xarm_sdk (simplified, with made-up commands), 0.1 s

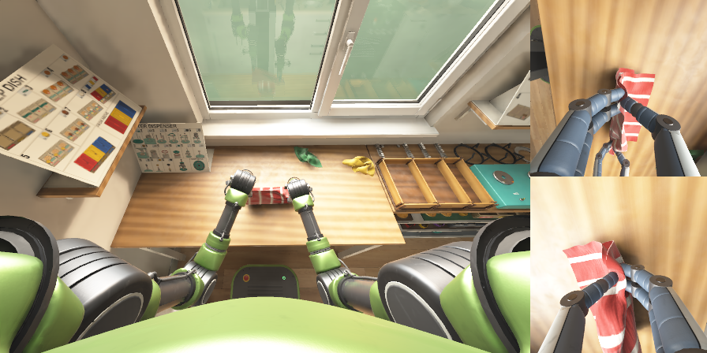R 499 -138 859, 0 0 -100, -100 8 0, 0, tips 0 -9 146, 12 8 149, -12 7 147. L 485 81 943, 0 0 -100, 100 6 0, 0, tips 0 11 145, 12 -1 145, -12 0 146. Base. Head 0 58. Camera 102 0 1708, 53 0 -85, 0 -100 0
right.set_servo_cartesian([499.4, -137.9, 858.9, -179.7, -0.1, -94.5])
right.set_gripper_position(0)
right.move_thumb(0.0, -8.7, 145.6)
right.move_index(11.5, 8.2, 148.6)
right.move_middle(-11.5, 7.3, 147.5)
left.set_servo_cartesian([485.0, 80.8, 942.9, -180.0, 0.1, 93.7])
left.set_gripper_position(0)
left.move_thumb(0.0, 10.7, 144.6)
left.move_index(11.5, -0.5, 145.4)
left.move_middle(-11.5, -0.1, 146.2)
base.move(0.0, 0.0, 0.0)
head.move(-0.1, 58.0)

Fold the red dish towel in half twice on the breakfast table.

right.set_servo_cartesian([472.4, -138.0, 838.9, -179.8, -0.1, -94.5])
right.move_thumb(0.0, 21.8, 125.7)
right.move_index(11.5, -20.5, 132.9)
right.move_middle(-11.5, -18.7, 133.2)
left.set_servo_cartesian([445.3, 82.7, 903.8, -179.9, 0.2, 93.8])
left.move_thumb(0.0, -16.4, 128.3)
left.move_index(11.5, 19.9, 133.5)
left.move_middle(-11.5, 22.7, 133.0)
base.move(0.0, -0.1, 0.0)
